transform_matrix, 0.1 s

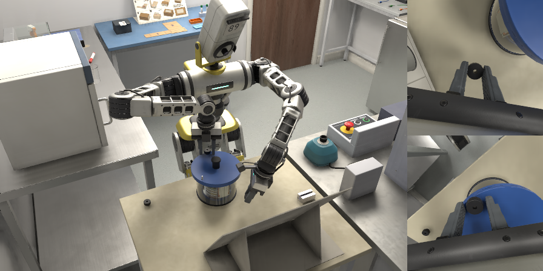R 300 -129 145, 0 0 -100, 37 93 0, 36. L 517 -54 78, -15 -30 -94, -89 46 0, 25. Base. Camera 1375 -502 1061, -76 26 -59, 34 94 -3
right matrix: -0.929 0.370 0.004 0.300 0.370 0.929 0.001 -0.129 -0.003 0.003 -1.000 0.145; gripper: 0.036
left matrix: -0.434 -0.888 -0.153 0.517 -0.835 0.460 -0.303 -0.054 0.340 -0.003 -0.941 0.078; gripper: 0.025
base: 0.000 0.000 0.000

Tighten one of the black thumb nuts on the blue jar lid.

right matrix: -0.990 -0.144 0.002 0.300 -0.144 0.990 -0.001 -0.129 -0.002 -0.001 -1.000 0.145
left matrix: -0.433 -0.888 -0.154 0.517 -0.835 0.460 -0.303 -0.054 0.340 -0.003 -0.940 0.078; gripper: 0.020
base: 0.000 0.000 0.001
